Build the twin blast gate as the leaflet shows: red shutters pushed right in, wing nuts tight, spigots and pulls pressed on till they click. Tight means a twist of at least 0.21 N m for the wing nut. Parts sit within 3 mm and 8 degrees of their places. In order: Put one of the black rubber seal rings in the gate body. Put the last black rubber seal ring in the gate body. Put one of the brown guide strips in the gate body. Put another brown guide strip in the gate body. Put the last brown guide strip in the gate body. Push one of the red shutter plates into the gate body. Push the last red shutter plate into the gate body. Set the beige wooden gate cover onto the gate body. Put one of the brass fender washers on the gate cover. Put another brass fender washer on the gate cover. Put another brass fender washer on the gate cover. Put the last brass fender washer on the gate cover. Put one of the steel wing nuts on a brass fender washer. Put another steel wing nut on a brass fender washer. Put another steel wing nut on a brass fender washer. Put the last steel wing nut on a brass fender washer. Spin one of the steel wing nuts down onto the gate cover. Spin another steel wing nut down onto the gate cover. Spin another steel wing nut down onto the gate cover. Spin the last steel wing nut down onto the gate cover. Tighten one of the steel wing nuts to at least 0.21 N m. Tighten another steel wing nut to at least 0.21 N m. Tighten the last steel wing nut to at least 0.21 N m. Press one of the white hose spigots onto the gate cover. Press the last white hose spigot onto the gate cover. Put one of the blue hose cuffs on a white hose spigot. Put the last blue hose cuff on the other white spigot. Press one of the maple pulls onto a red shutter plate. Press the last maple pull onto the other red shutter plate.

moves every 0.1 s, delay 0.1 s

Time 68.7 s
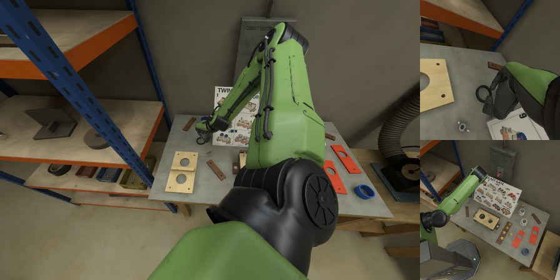C551 R490647370500600500437500578007t518531606i518563608m506543574r490540566e542536348 E451552

R500506500e499506500
R500514500e500514500
R499520500e499520500
R499520500e500520500
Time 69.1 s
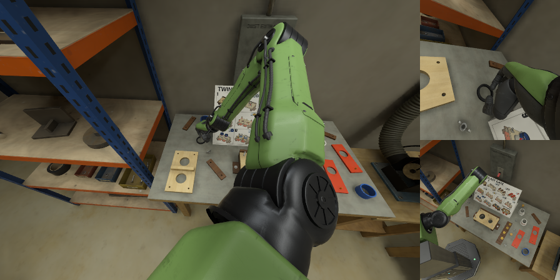C551 R490648370500600500437501578007t518531606i518563608m506543574r490540566e542537348 E451552

R500515500e500515500
Re500507500
hold
R500499499
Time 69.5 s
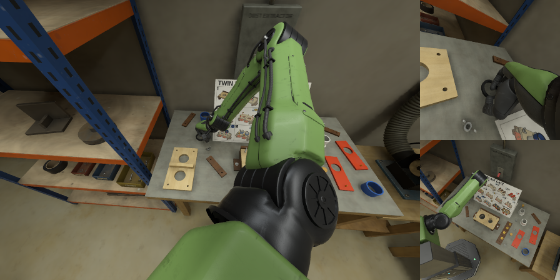C551 R489648370500600500437501578007t518531606i518563608m506543574r490540566e542536348 E451552

hold
hold
R500497500502501501500
R501494499503501502500
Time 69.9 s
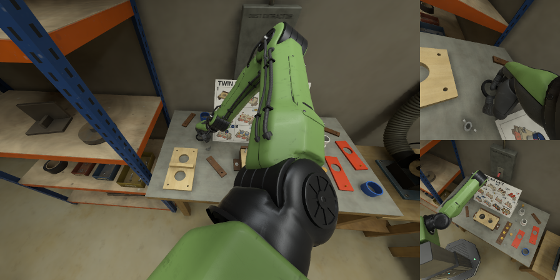C551 R490648370500600500438500578007t518531606i518563608m506543574r490540566e542536348 E451552

R501493499503500502500
R501494499503500502500
R500496500
hold
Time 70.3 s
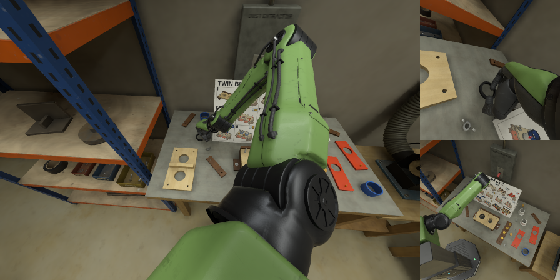C551 R490645369498600504438495579007t518531606i518563608m506543574r490540566e547537347 E451552

R499500500500500501500
hold
hold
hold
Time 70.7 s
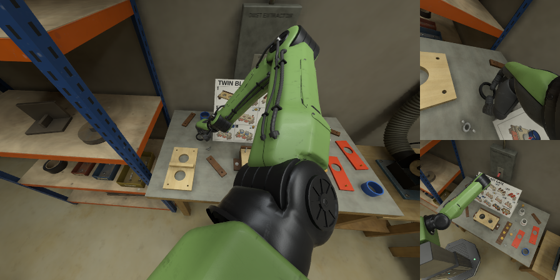C551 R490644370497600504438494579007t518531606i518563608m506543574r490540566e549537346 E451552

R500504499e499504500
R500512499e499511500
R500517500e498516500
R500515501e499514500
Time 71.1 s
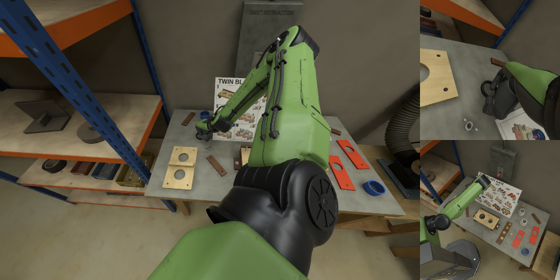C551 R490644369497600504438495579007t518531606i518563608m506543574r490540566e549536346 E451552

hold
hold
hold
R500500499
